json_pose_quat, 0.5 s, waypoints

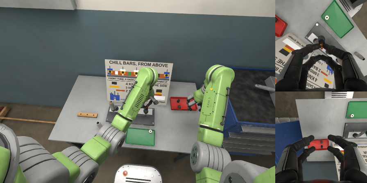R 464 -283 1042, 0 0 -100, -1 100 0, 35, tips 18 -26 146, 18 26 146, -18 26 146, -18 -25 146. L 492 -6 981, 0 0 -100, -66 75 0, 7, tips 18 13 145, 18 -10 144, -18 -4 146, -18 5 145. Base. Head 5 55. Camera 105 6 1664, 57 5 -82, 9 -100 0
{"right": {"position": [0.464, -0.283, 1.042], "rotation": [0.001, -0.004, 1.000, 0.001], "gripper": 0.035, "thumb": [0.018, -0.026, 0.146], "index": [0.018, 0.026, 0.146], "middle": [-0.018, 0.026, 0.146], "ring": [-0.018, -0.025, 0.146]}, "left": {"position": [0.492, -0.006, 0.981], "rotation": [0.000, 0.354, -0.935, 0.000], "gripper": 0.007, "thumb": [0.018, 0.013, 0.145], "index": [0.018, -0.010, 0.144], "middle": [-0.018, -0.004, 0.146], "ring": [-0.018, 0.005, 0.145]}, "base": [0.000, 0.000, 0.000], "head": [0.086, 0.959]}

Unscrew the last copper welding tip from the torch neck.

{"right": {"position": [0.464, -0.284, 1.042], "gripper": 0.036}, "left": {"position": [0.486, -0.002, 0.983], "rotation": [0.001, 0.526, -0.851, -0.002], "gripper": 0.000, "thumb": [0.019, -0.018, 0.127], "index": [0.018, 0.029, 0.115], "middle": [-0.018, 0.038, 0.110], "ring": [-0.018, -0.038, 0.110]}, "head": [0.087, 0.959]}
